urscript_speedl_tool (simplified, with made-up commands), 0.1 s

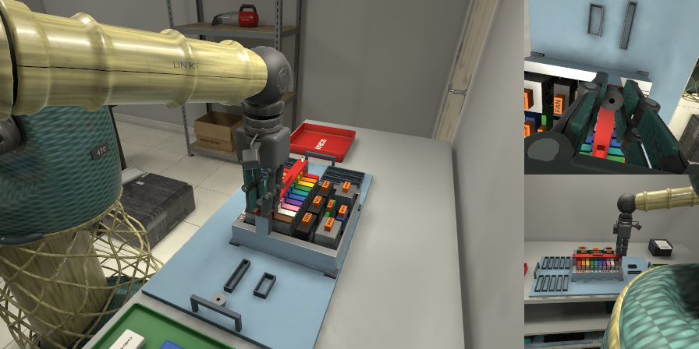R -1 352 500, -1 100 0, -85 -1 53, 21. Base. Camera 1372, 0 51 86, 100 1 0

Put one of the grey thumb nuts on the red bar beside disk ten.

speedl(in_tool([-0.008, 0.001, 0.012, 0.00, 0.00, 0.00]), a=5)
rq_move(255)
set_base([0.000, 0.000, 0.00])
